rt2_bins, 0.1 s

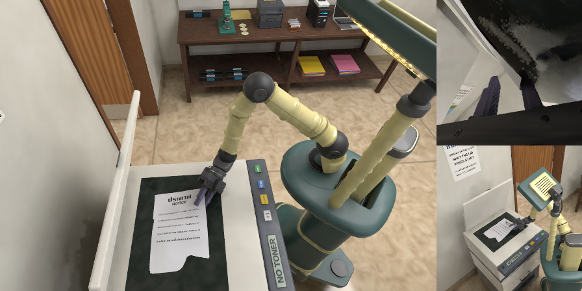R 326 471 990, -16 91 -38, -41 -41 -82, 30. Camera -5 738 1867, 42 -47 -78, -75 -66 -1

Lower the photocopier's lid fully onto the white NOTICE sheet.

0 123 122 130 124 130 127 186
